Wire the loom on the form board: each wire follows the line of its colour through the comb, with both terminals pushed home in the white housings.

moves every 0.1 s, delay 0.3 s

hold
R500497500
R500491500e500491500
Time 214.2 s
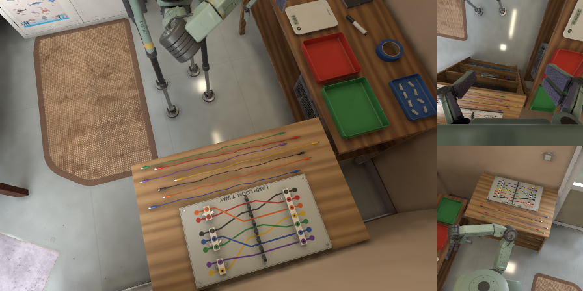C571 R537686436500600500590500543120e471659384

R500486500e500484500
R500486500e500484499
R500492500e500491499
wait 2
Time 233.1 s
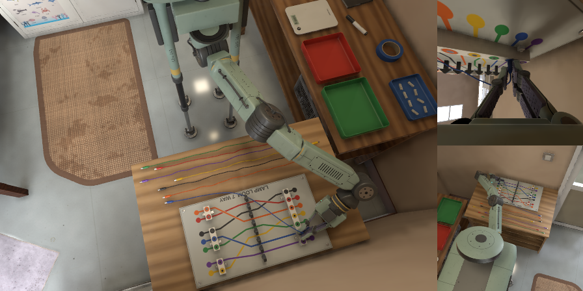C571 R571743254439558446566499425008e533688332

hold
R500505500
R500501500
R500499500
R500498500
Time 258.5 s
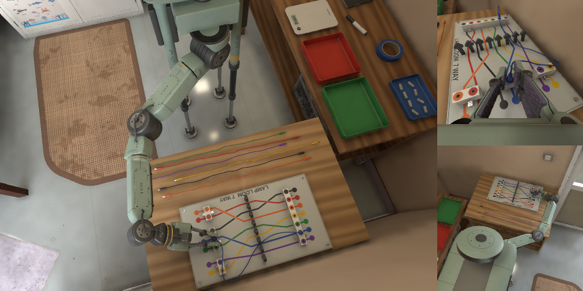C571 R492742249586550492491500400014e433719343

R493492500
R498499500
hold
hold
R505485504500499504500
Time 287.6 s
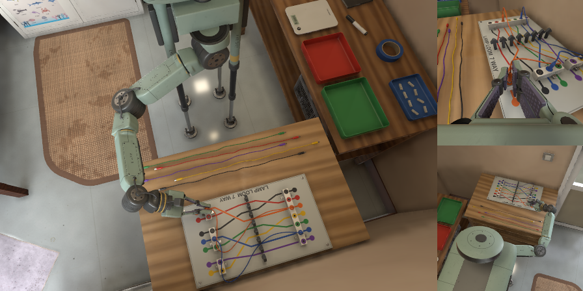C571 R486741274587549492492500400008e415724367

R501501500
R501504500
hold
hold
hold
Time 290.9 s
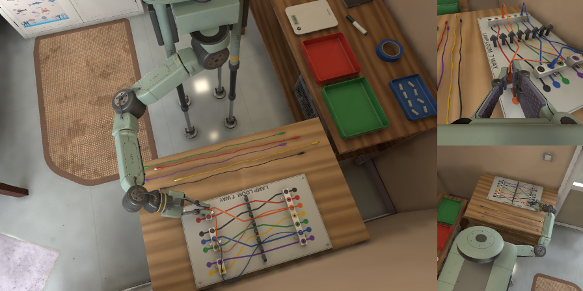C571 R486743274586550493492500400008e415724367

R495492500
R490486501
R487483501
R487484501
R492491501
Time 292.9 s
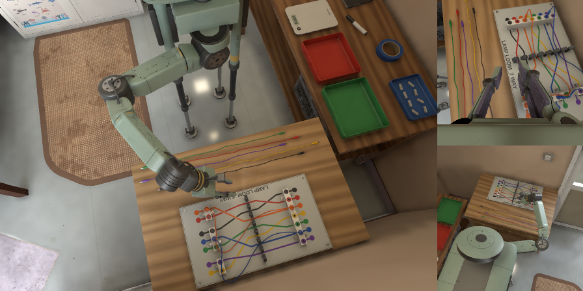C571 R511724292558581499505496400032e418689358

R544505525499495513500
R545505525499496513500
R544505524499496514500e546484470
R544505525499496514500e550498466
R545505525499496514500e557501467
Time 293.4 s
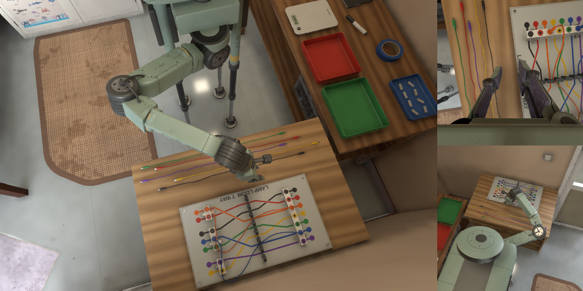C571 R535727305535594501514496401032e436672345

R544506524498496513500e559502472
R545510525498496512500e562504476
R542515523499497510500e559503483
R537521520500498507500
R532525518500499504500
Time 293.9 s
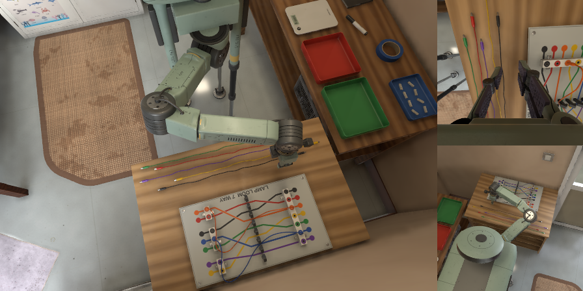C571 R559731319509600501523498403032e467672329

R522523513
R514518508
R507510504
hold
hold
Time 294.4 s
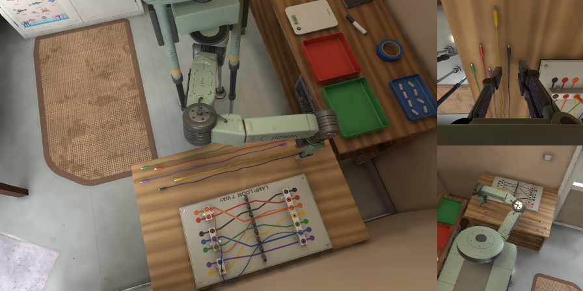C571 R576741328499600500525500403032e486674325

hold
R500509499500500500482
R500518499500501500500
R499520500
R499517500
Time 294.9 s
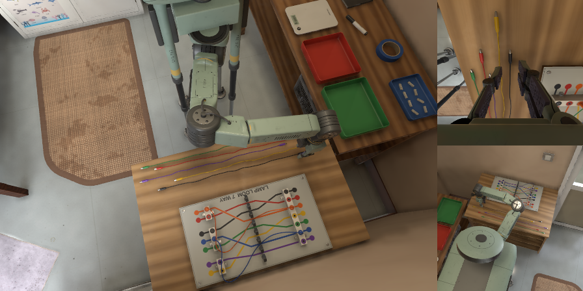C571 R577744329500600500525500403032e487676325

R500515500
R500513500
R500508500
hold
hold
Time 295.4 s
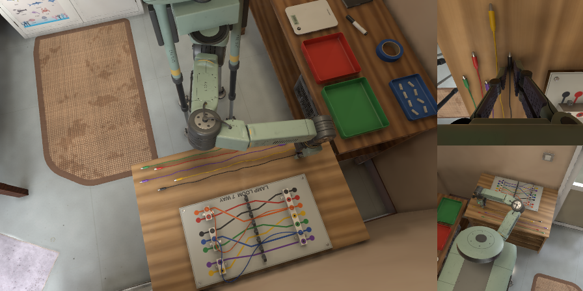C571 R577753329500600500524500403014e488680323

R500500500500500500486
hold
hold
hold
hold
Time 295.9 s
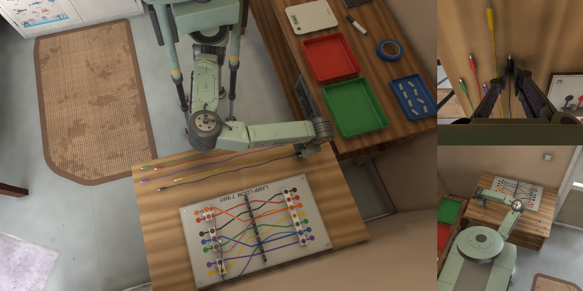C571 R577755329500600500524500403008e488681323

hold
hold
hold
R499489498
R499478496499500501500
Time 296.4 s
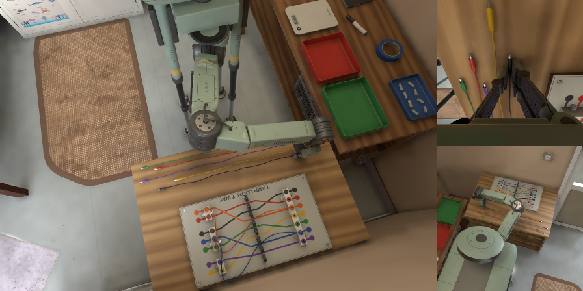C571 R577755329500600500524500403007e488681323

R499472494497497505500
R499472493495494509500
R498474491493492512500
R497477489492491514500
R496481486491491515500
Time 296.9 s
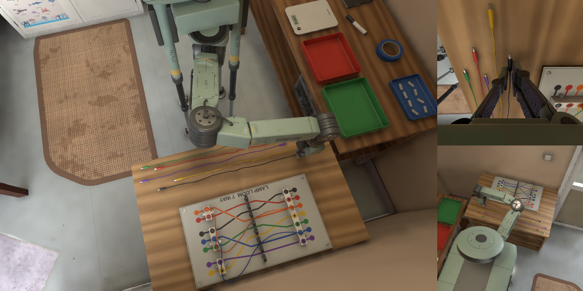C571 R577744326493600496528498404007e491674325

R495486483491491515500
R493491479491490514500
R491495476491490514500
R490498473491491514500
R490499473491491514500
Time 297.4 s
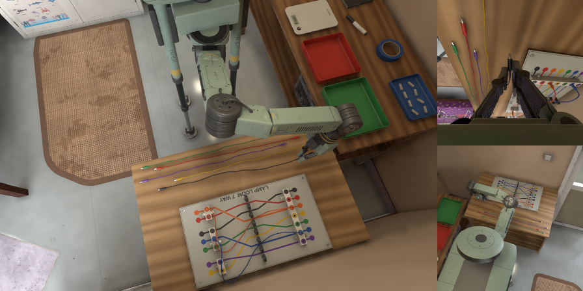C571 R574735318470593478545494411007e503666329

R490499473491490514500
R490499473491490515500
R490499473491491514500
R490500473491491514500
R488502474492491513500
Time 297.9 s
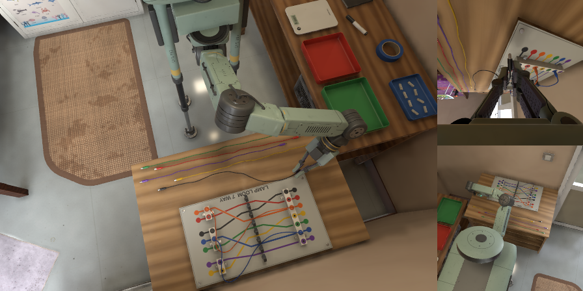C571 R568734303453577457562495422007e510664331

R486505475493492511500
R484510479496495507500
R485514486
R490511493
R497505498499500500500
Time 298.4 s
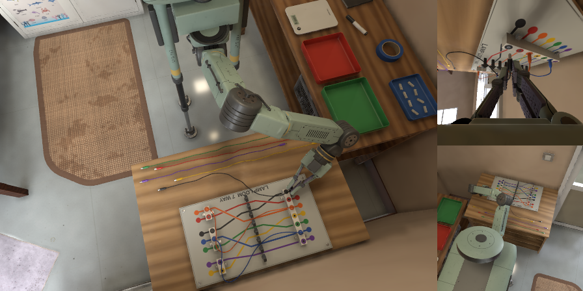C571 R561736290445559441573500432007e512665331

R500502500
hold
hold
hold
R499502500
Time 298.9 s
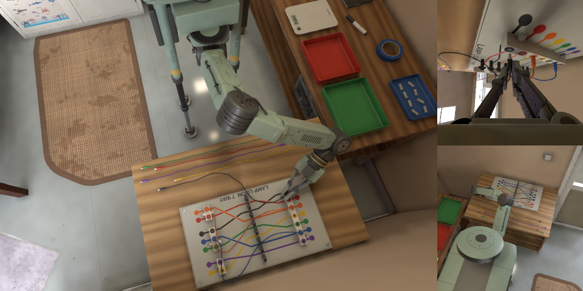C571 R559740288445559440573500432007e511666330

R499505500
R499506500
R500504500
hold
R500503500
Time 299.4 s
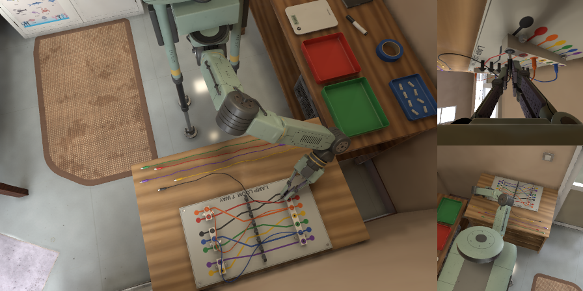C571 R559741288445559440573500432007e511667330

hold
hold
hold
R502503502
R503503503
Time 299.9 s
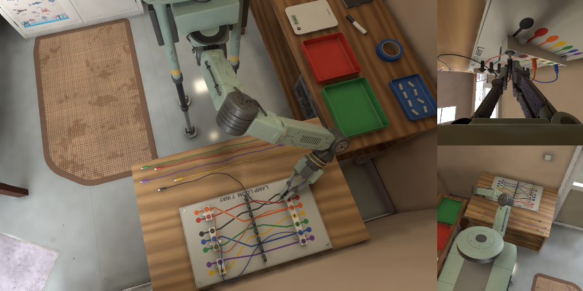C571 R558741288445558440573499432007e511667330

R502503502
R502503502
hold
hold
R504501503
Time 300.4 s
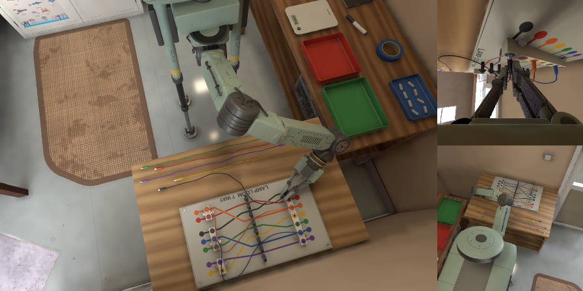C571 R559742288445558440573499432007e512667330

R506500505
R507500506
R506500506
R506500506
R505501506
R504501505
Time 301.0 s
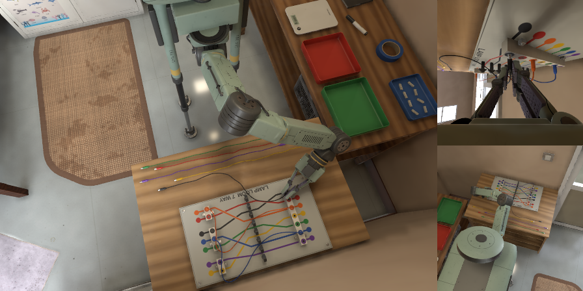C571 R560741289444558440573499432007e513667330

hold
R500501501
R499500500
R499502500
R499504500
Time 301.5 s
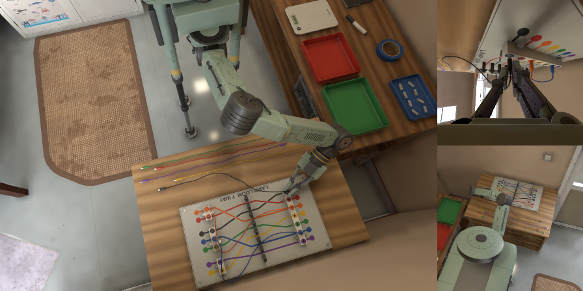C571 R562741291445558440573499432007e513667331

hold
hold
hold
R499507500
R499509500
